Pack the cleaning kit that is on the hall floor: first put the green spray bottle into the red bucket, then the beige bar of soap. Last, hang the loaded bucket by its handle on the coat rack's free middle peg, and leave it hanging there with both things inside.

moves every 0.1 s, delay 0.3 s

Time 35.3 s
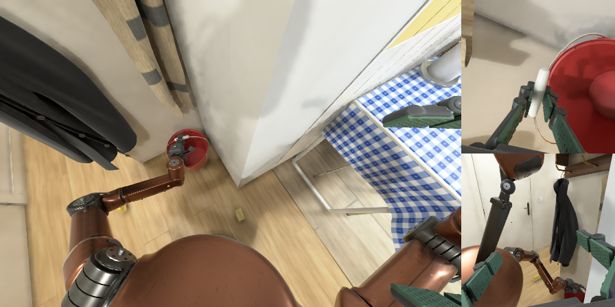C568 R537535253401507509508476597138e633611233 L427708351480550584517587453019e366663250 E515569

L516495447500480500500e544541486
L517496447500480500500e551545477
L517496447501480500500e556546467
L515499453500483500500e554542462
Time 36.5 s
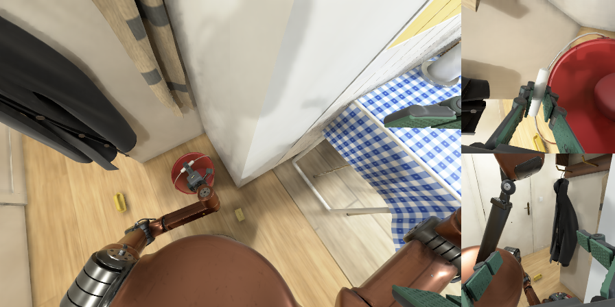C568 R536534252401507510508476597138e633610233 L439710311444550567536587466019e400694227 E515569

hold
L500499499
hold
L500500499500500500533
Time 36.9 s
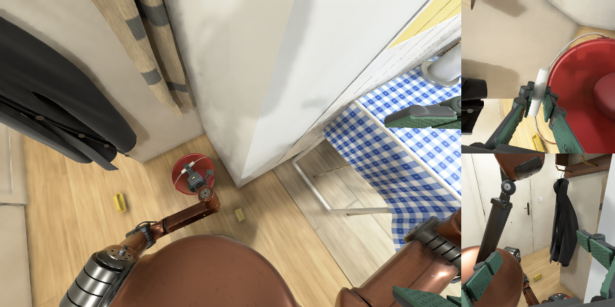C568 R536534252401507510508476597138e633610233 L439712310444550567536587465019e402694223 E515569

hold
hold
L500500500
hold
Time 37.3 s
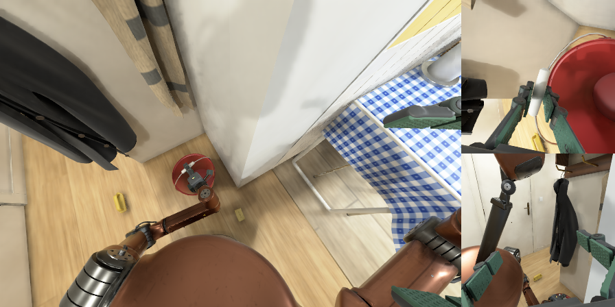C568 R536534252401507510508476597138e633610233 L439712310444550567536587465024e402694223 E515569

hold
hold
hold
L504496496e507502493
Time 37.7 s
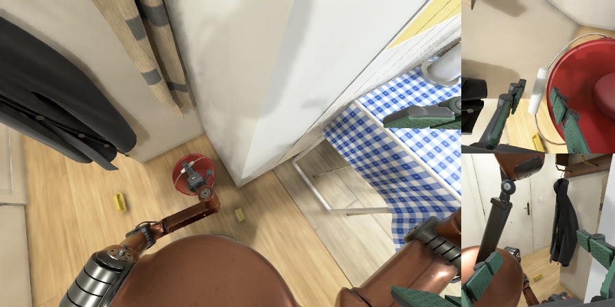C568 R536534252401507510508476597138e633610233 L439712310444550567536587465052e402694223 E515569

L510489489e519507481
L518483479500500499510e532510468
L525481472498501498500e542511459
L527489472494503496500e545509455
L524506477488504493500e543505453
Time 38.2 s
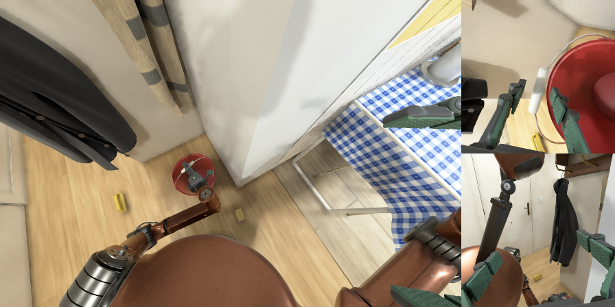C568 R536535253401507510508476597138e633611233 L441710309445550567536586465052e407696219 E515569

L517522483484506491500e540501454
L511530486482506490500e535498459
L506530486481507489500e524497470
L502528485481506488500
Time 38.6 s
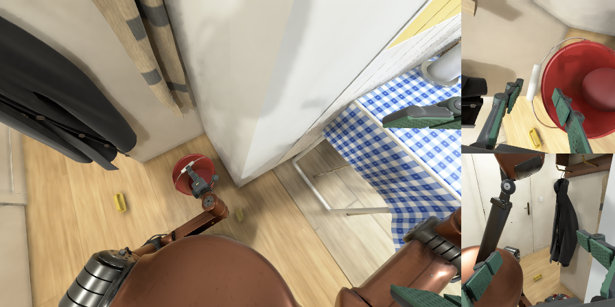C568 R536535252401507509508476597138e633611233 L449708301449557564539582459062e418699207 E515569

L497525484481506487500
L492523482481505486500
L486520480481505485500
L482517478482505485500
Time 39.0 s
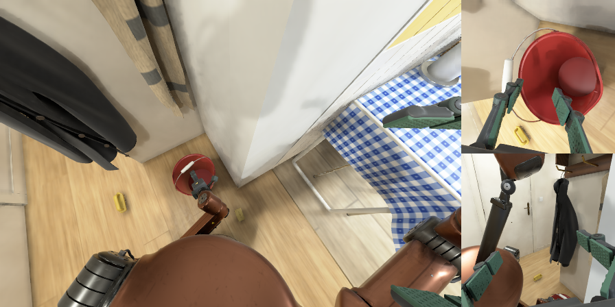C568 R536534252401507510508476597138e633610233 L451718296461575553545566439062e427698196 E515569

L477514477482505484500
L474512476483504484500
L470510474483503483500
L467509471484503483500e480495489
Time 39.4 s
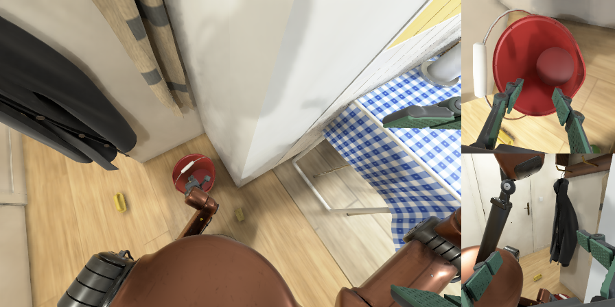C568 R536534252401507510508476597138e633611233 L447726289481592534550539423062e425697191 E515569

L464506469485503482500e472493487
L461504466486503481500
L458503463486503480500e463487481
L456503459487503480500e447479475
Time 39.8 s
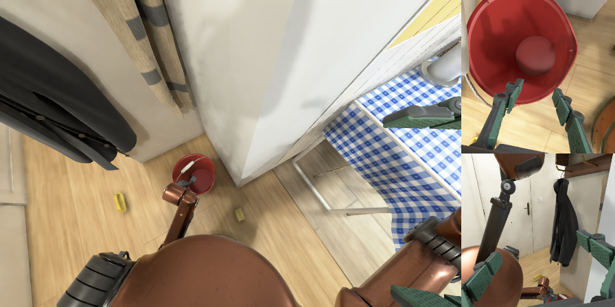C568 R536534252401507510508476597138e633611233 L437729279501599516552513416062e419695187 E515569

L454502455488503480500e431467468
L455500451490502480500e423453460
L456498447493502481500e426440454
L459498444496502482500e435431449
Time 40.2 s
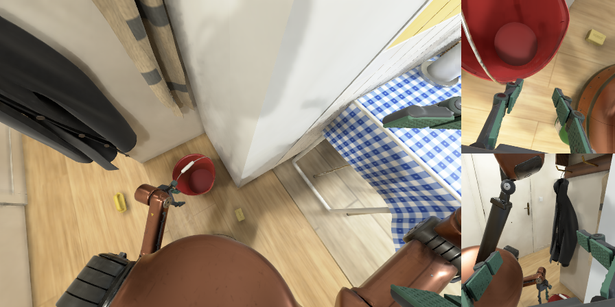C568 R536535252401507510508476597138e633611233 L424731269521598502550491414062e409692182 E515569

L464498441499502484500e460436446
L469499438502501486500
L477500435505501489500
L483501433509501493500e529456438
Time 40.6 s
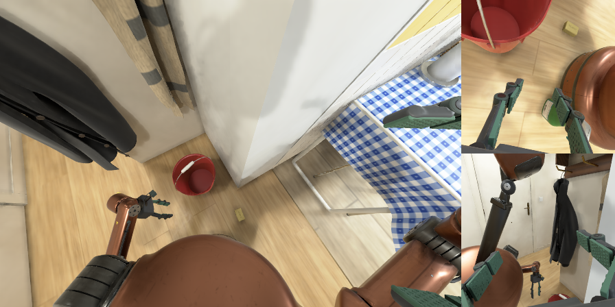C568 R536534252401507510508476597138e633611233 L408731249544589492542471414062e381668163 E515569

L492501431512502496500e544456436
L499500431515501498500e557455437
L504498432517501500500e568456443
L507497435518501501500e574460453
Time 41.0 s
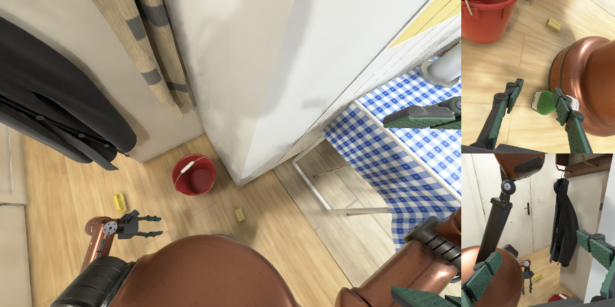C568 R536534252401507510508476597138e633610233 L401731227555584497537473411062e388653142 E515569

L508496444517501502500e568465465
L507497456513501501500e552473477
L504498471508501501500
L502499484504501500500
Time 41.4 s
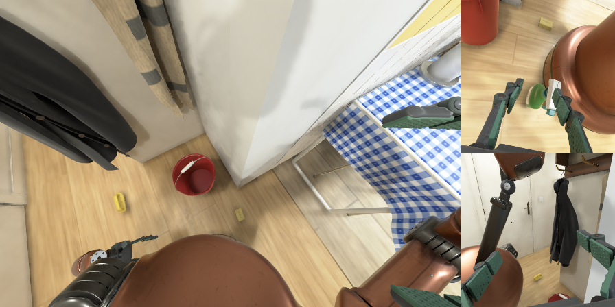C568 R536534252401507509508476597138e633611233 L402730205555582513536491407062e412638125 E515569

hold
hold
hold
L503508503
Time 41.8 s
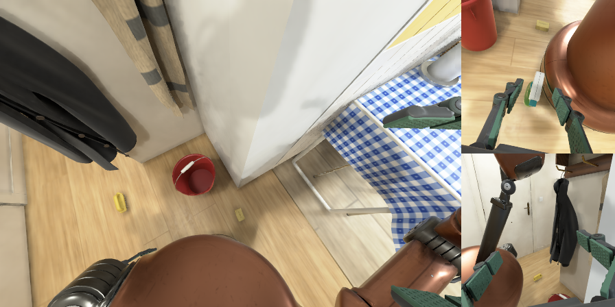C568 R536534252401507510508476597138e633610233 L403729195554581521535500406062e420634122 E515569

L506517505499501500500
L510525507499502500500
L512528506
L514528506
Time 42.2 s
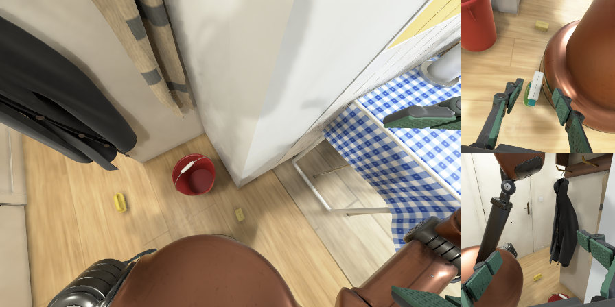C568 R536534252401507510508476597138e633610233 L404730195555581521535500406062e420635122 E515569

L514527506e507519508
L513524505e509517507
L510519503e508515506
L507513502e504509504
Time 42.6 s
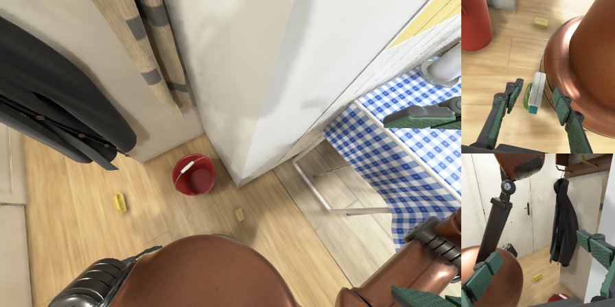C568 R536534252401507510508476597138e633610233 L408740197555581519533500406062e420641125 E515569

Le502505502
hold
hold
hold
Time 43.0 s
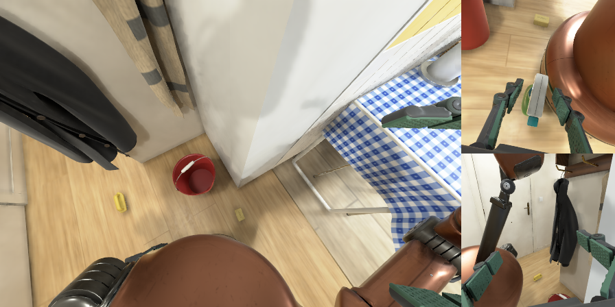C568 R536535253401507510508476597138e633611233 L411746198555581519533499406062e422645126 E515569

hold
L499499499500500500460
L500500499500500500460
L500500500500500500460
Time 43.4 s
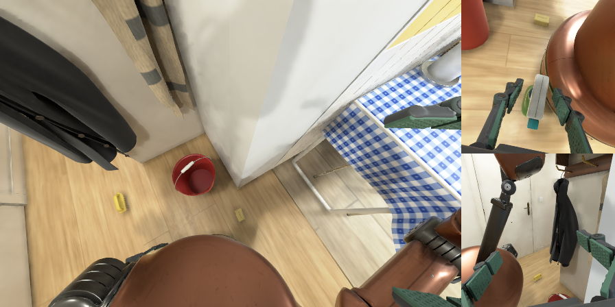C568 R536534252401507510508476597138e633610233 L411746198555581519533500406062e422645126 E515569

L500500500500500500460
L500500500500500500460
L500500500500500500463
hold
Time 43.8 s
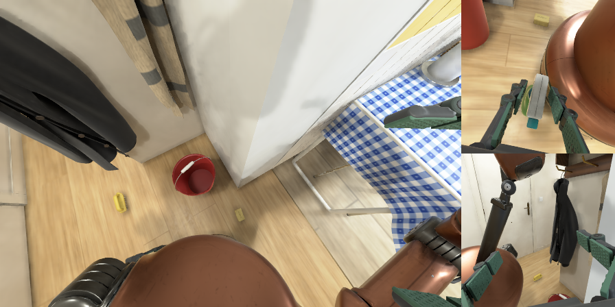C568 R536534252401507510508476597138e633610233 L411746198555581519533500406041e422645126 E515569

hold
hold
hold
L499496501
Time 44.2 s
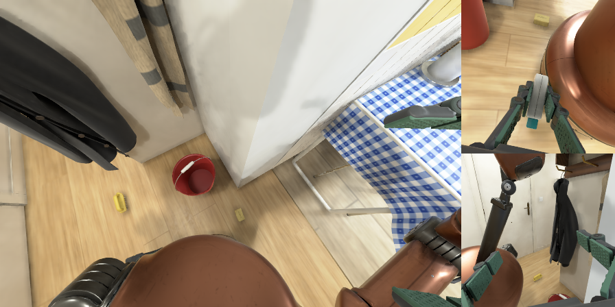C568 R536534252401507510508476597138e633610233 L411746198555581519533499406024e422645126 E515569

L499490501
L497483505
L493477511
L488476518
L486480521
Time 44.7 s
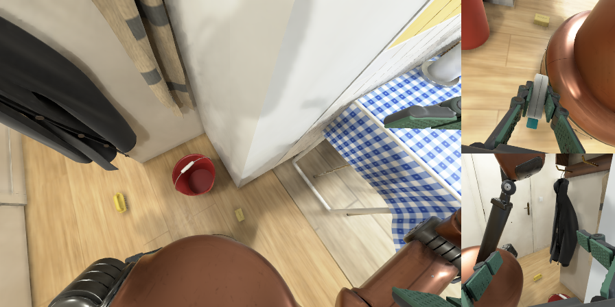C568 R536534252401507510508476597138e633610233 L411744199555582519533499406023e422644126 E515569

L489486519
Le494505503
L498496505501500500500
hold
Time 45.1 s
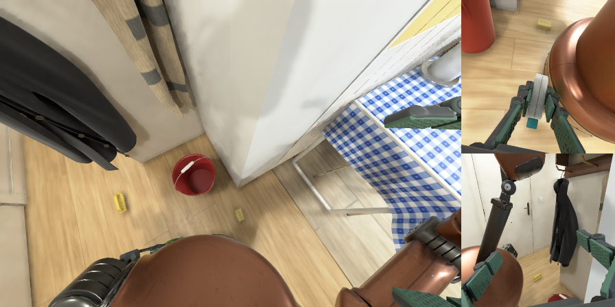C568 R536534252401507510508476597138e633610233 L407738205555582518533499406023e416644126 E515569

hold
hold
L493494511
L487490524500501500500
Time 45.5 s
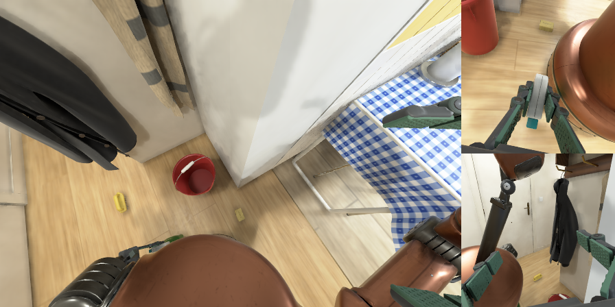C568 R536535253401507510508476597138e633611233 L407738207555582519533500406023e416645127 E515569

L480484541501502500500
L478482552501502500500
L480481560502502500500e455525532
L484481564e457527537
L489477564e461525538
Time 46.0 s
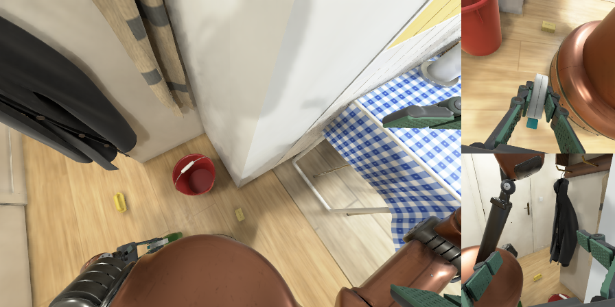C568 R536535252401507510508476597138e633611233 L402735215555581518531499405023e405649132 E515569

L491470561e463519536
L488460553e463511534
L483451545501499501500
L479445538
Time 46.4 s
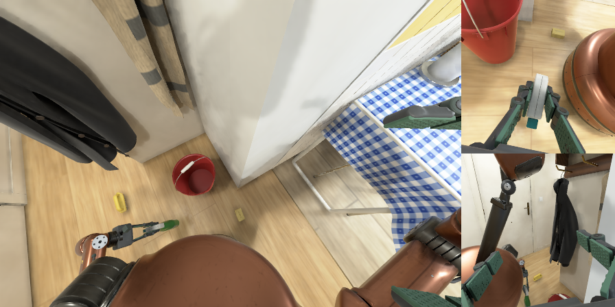C568 R536534252401507510508476597138e633610233 L397729233556581517530499405023e393656141 E515569

L478443535501498501500
L480443536
L482443537e463490533
L486444540501499500500e463490537
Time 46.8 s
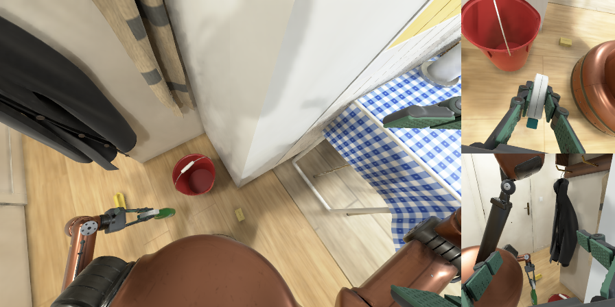C568 R536534252401507510508476597138e633610233 L392715250555582517530499405023e380658152 E515569

L491445543501498500500
L499448546502497500500
L508451549502496500500
L518457551502496500500
